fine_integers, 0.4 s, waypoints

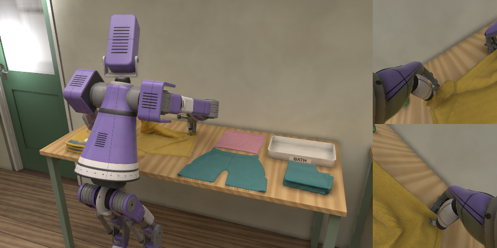R 622 -117 16, 3 0 -100, 94 34 2, 12, tips 15 32 124, 21 60 125, 4 59 125, -12 58 122. L 528 131 108, 0 0 -100, -99 -14 0, 0, tips 16 -48 121, 23 -58 126, 3 -53 125, -12 -49 122. Base. Camera -1120 -777 879, 85 34 -39, 36 -93 -1
62228,-11736,1580,17901,25566,225,1226,1499,3239,12383,2092,6031,12529,371,5899,12522,-1238,5759,12166,52763,13120,10832,23712,-20594,-71,0,1588,-4756,12136,2259,-5831,12624,294,-5335,12459,-1221,-4892,12168,0,0,0

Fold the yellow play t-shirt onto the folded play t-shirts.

62100,-11827,1290,17907,25556,218,92,1499,3693,12441,2094,5213,12541,369,5103,12537,-1242,4955,12178,52808,13108,10823,23710,-20594,-78,0,2085,-8016,10043,1923,-3066,11272,470,-4189,11819,-1222,-4885,12168,1,1,0
